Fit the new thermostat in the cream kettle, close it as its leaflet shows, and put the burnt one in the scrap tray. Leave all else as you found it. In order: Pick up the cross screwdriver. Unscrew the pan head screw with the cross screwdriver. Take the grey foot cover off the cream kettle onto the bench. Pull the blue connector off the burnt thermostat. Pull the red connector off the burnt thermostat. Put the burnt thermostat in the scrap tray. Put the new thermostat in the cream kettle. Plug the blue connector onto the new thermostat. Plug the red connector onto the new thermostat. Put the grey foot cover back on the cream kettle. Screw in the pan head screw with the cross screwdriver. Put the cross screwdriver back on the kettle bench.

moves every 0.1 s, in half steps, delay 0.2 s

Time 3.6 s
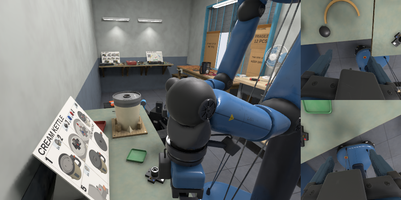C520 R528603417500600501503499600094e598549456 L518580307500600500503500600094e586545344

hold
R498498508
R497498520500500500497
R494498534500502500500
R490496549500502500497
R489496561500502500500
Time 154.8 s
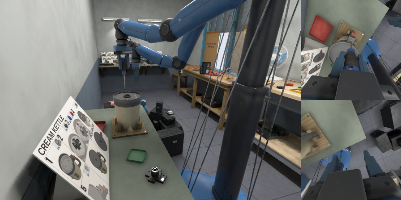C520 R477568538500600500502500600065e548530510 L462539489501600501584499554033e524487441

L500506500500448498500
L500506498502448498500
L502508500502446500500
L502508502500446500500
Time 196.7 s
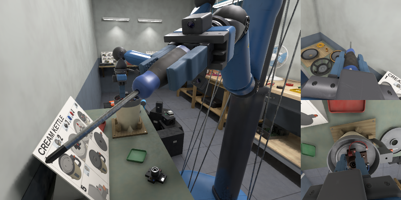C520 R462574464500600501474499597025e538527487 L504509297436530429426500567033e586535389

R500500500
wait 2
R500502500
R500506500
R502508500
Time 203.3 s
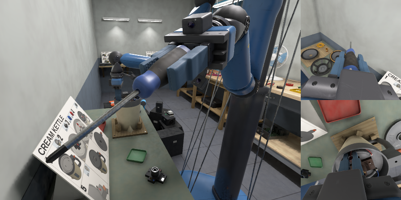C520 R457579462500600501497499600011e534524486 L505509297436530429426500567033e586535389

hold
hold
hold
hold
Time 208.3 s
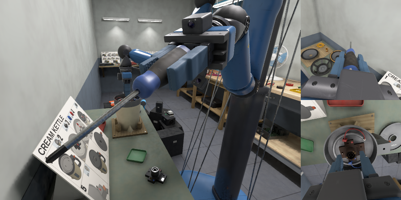C520 R469571467499600501473499596047e544529489 L505509297436530429426500567033e586535389

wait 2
R502504502
R502508502500500500497
R502514502
R502516500
R502518500
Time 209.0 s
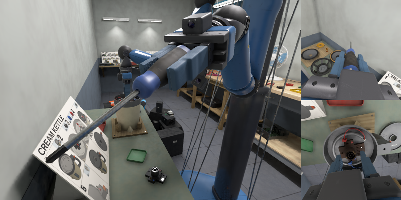C520 R469572467500600501473499596048e544529489 L505509297436530429426500567033e586535389

R500518500500500500497
R500516500
R500512500
hold
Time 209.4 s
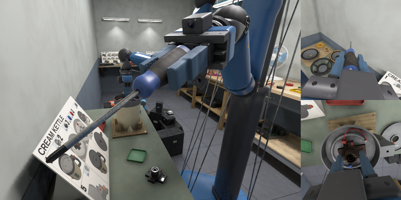C520 R469576467500600501473499596043e545530489 L505509297436530429426500567033e586535389

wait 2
R502500500500500500460
R502500500500500500460
R500500500500500500460
R500498502500500500463
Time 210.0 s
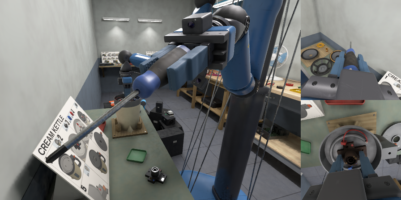C520 R469578467500600501473499596043e545530489 L505509297436530429426500567033e586535389

hold
hold
hold
hold
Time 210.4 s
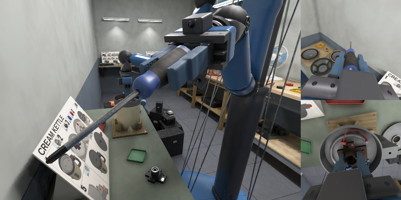C520 R469578467500600501473499596031e545530489 L505510297436530429426500567033e586535389

hold
R500500500
hold
hold
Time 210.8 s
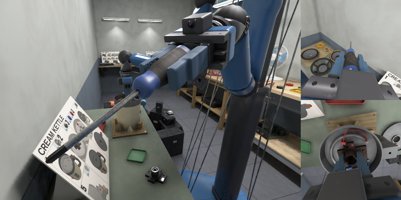C520 R469578467500600501473499596031e545530489 L505509297436530429426500567033e586535389

hold
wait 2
R500498502
R500496502
R500492502
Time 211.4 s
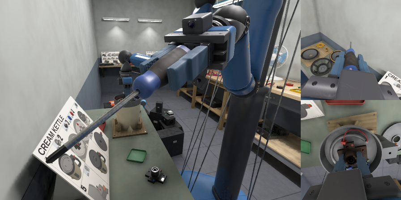C520 R469578467500600501473499596031e545530489 L505509297436530429426500567033e586535389

R500488502
R502486502
R500488500
R500488500
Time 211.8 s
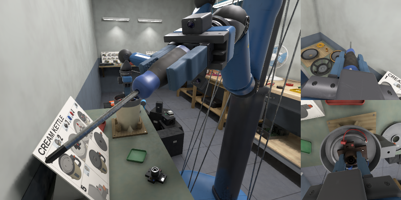C520 R469576467500600501473499596031e545530489 L504509297436530429426500567033e586535389

R500488500
R498490500
R498490500
R500490500
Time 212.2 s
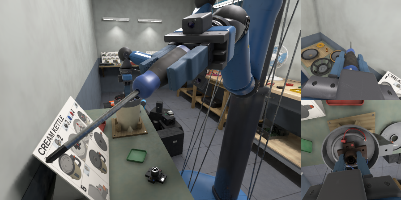C520 R469574467500600501473499596031e545530489 L505509297436530429426500567033e586535389

R502490500
R502492500
hold
hold
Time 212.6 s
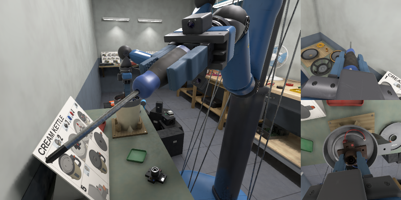C520 R469572467500600501473499596031e544529489 L505509297436530429426500567033e586535389

hold
hold
R502486500
R500474500500498500500
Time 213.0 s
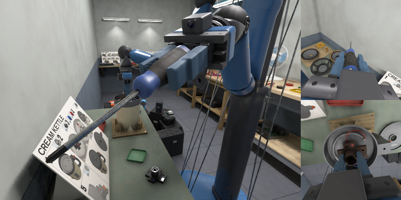C520 R469572467500600501473499596031e544529489 L505509297436530429426500567033e586535389

R492470498500490502500
R484474497500482502500
R476484497500476502500
R470494497500472502500
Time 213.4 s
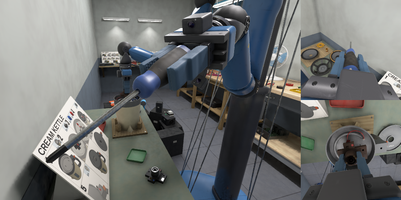C520 R468567466499600501468499595031e543529489 L505509297436530429426500567033e586535389

R468498497500470502500
R468498497500470502500
R468496495500468504500
R470496495500468504500
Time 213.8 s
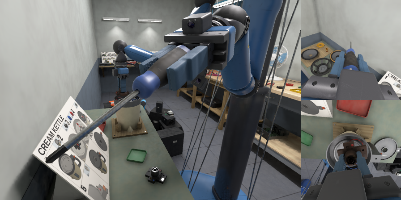C520 R461565466497600500448498585031e538527488 L504509297436530429426500567033e586535389

R470496495500470504500
R468496493500470504500
R468498493502468502500
R468498495502468502500
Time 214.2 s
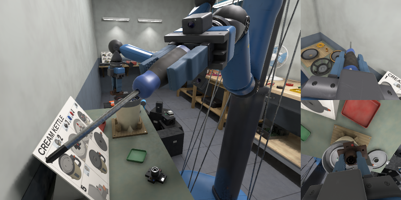C520 R454565465495600500429497571031e533524486 L505509297436530429426500567033e586535389

R468498495500468504500
R468496495500470504500
R468498495500470504500
R464498494500470504500
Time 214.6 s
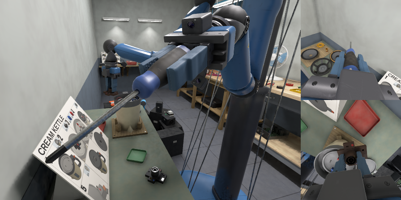C520 R447565463493600499414495551031e527520485 L504509297436530429426500567033e586535389

R464500494502468504500
R464500494502468504500
R464502492502470506500
R466502494502470506500
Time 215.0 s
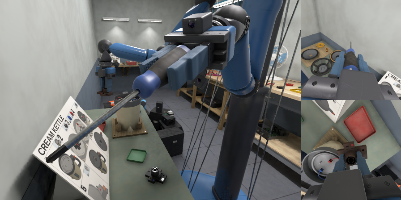C520 R439565462491600498405492529031e521516484 L505509297436530429426500567033e586535389

R466500494502468504500
R462498494502470504500
R464500494502470506500
R466502494502470506500
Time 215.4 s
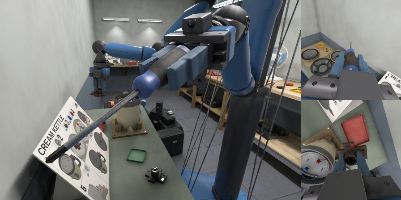C520 R431565460489599497401489506031e516511482 L505509297436530429426500567033e586535389

R468508493502474504500
R470516495500478504500
R478522497500486502500
R484522497502492500500
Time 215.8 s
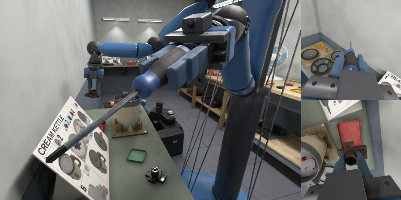C520 R424567459486599496402486484031e509504481 L505509297436530429426500567033e586535389

R492514498
R498504500500498502500
hold
hold
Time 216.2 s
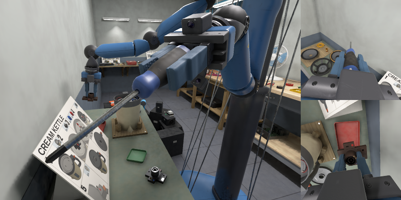C520 R421571459486599496403486479031e504498480 L504509297436530429426500567033e586535389

hold
hold
R500502500 L500502500
R500510500e500510500 L500510500e500510500
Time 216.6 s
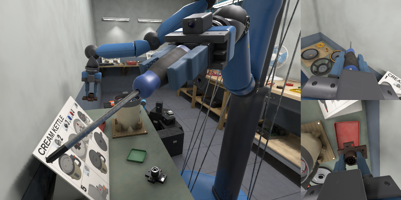C520 R421571459486599496404485478031e505499480 L505509297436530429426500567033e586535389

R500520500e500524500 L500522500e500524500
R502532500e500536500 L502532500e500536500
R500542500e498538500 L500540500e502540502
R500552500e496536500 L500550500e504542506
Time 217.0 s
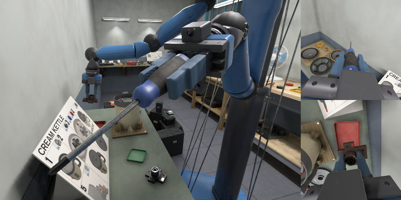C520 R421575459486599496403485478031e505501480 L505513297436530429426500567033e586538389

R500546500e498538500 L500548502e504540504
R500540500e500540500 L502540502e502540502
R500538500e500540500 L502536500e500540500
R502538500e500540500 L502538500e500540500
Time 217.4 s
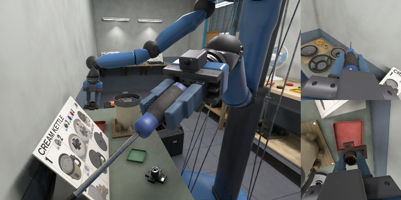C520 R421585459486599496403485478031e504509480 L504524297436530429426500567033e587547390

R502536500e500540500 L500538500e500540500
R500538500e500538500 L500538500e500540500
R500536500e500540500 L500536500e500540498
R500536502e500540500 L500538502e500540500
